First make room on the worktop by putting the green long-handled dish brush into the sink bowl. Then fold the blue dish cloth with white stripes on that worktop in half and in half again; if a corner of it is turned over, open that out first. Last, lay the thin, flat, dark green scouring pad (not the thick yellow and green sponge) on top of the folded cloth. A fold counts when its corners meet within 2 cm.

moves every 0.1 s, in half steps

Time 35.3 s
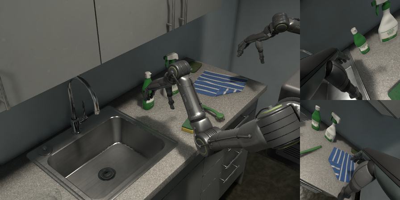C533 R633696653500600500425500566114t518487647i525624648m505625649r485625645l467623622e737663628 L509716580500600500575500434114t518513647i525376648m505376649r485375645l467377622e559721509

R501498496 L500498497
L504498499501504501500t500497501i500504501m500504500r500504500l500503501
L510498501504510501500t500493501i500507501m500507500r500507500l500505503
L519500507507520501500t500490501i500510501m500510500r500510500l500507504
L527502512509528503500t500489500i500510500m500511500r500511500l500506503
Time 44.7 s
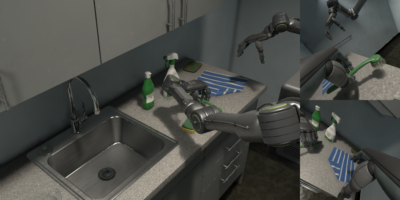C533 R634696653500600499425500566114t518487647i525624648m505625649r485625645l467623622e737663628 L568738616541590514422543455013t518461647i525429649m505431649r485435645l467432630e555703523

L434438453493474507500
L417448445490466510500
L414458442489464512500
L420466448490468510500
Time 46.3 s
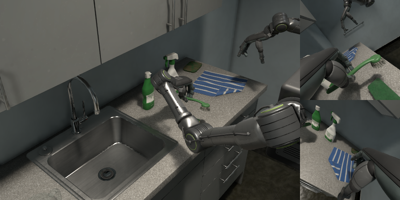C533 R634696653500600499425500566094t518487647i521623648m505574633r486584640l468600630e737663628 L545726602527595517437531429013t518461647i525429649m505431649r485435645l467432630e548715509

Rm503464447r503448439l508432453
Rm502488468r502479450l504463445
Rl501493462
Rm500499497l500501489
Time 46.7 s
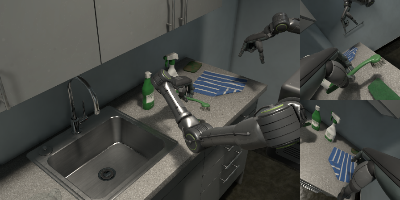C533 R634696653500600499425500566080t518487647i518619649m507552590r488547581l474546574e737663628 L545726602527595517437531429013t518461647i525429649m505431649r485435645l467432630e548715509

R500498497t500501500i499500500r500500497l501501496 L499496496
R494506503500494500500t500504501i500497500m500500499l501500498 L486498486500496500500
R487516510500488500500t500508501i500493500 L468498472500492500500
R479530519501480501500t500510501i500491500 L441502452497484500500
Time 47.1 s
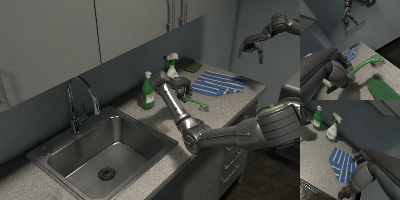C533 R632698654500600499422500563071t518493648i518613650m507552588r488547579l475546571e735666628 L542726600526595518439531427013t518461647i525429649m505431649r485435645l467432630e547716508

R474538525501476501500t500511500i500490499 L421502435497478500500
R471542527501472501500t500511500i500490500 L405502422496472501500
R469544529501470501500t500511500i500490500 L400502417496470501500
R469544529501470501500t500511500i500490500 L397502417496470501500
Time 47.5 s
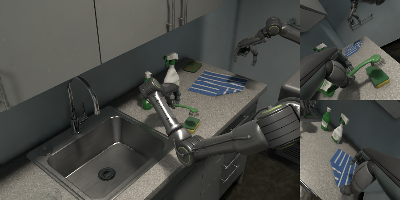C533 R627706660499600499413500549051t518507648i518601650m507552588r488547579l475546571e729679628 L525726587522595520452528417013t518461647i525429649m505431649r485435645l467432630e538721496

R471544530501472501500t500511500i500489500 L395504416496470501500
R471542530501472501500t500510500i500489500 L395506416496470501500
R472542529501472501500t500510500i500489500 L395506416497470503500
R471542530501472501500t500510500i500489500 L397510417497470503500
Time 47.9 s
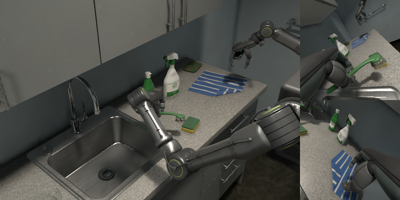C533 R621714666499600499405499532032t518519648i518587649m507552588r488547579l475546571e721689628 L506728572517596522468526409013t518461647i525429649m505431649r485435645l467432630e528723481

R471544530501472501500t500510500i500489500 L395514418496470501500
R469544529503472500500t500510500i500489500 L395522421496468501500
R469542529503472500500t500510500i500494500 L393530424496464501500
R469542529501472501500t500511500i500494500 L395540427497462500500
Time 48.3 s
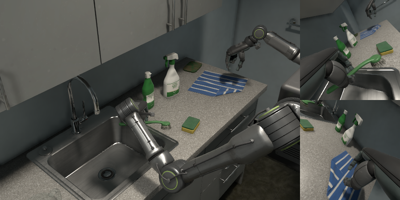C533 R616722672498600500401498515015t518531648i518576650m507551588r488547579l475546571e711697628 L486732559512597522487524404013t518461647i525429649m505431649r485435645l467432630e520723465

R471542530501472501500t500502499i500495499 L395544430497462500500
R471542530501472501500t501511497i502484496m500500498r500501498l500501498 L398554432497460500500
R471542530501472501500t500501500i500499500m500501500r500501500l500500499 L401562438496460501500m500507497r500501499
R469542529501472501500t500502501 L411578448496464501500
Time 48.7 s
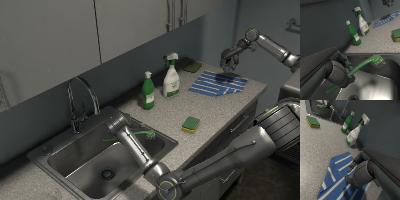C533 R611729677498600499400498500001t519539647i520565647m508552587r488548577l475547570e699702629 L470741549508597523508522403013t518461647i525429649m505431649r485435645l467432630e517723453

R469544529503472500500t499500502i499507502m500500501r500500501l500500501 L420592459499472501500
R469542529503472500500t500506498i501495498m500499499r500500499l501500500 L436608474499482501500
R471540527503472500500t500502500i500501500m500499500r500499500 L447618488
R478530520501478501500 L460624501
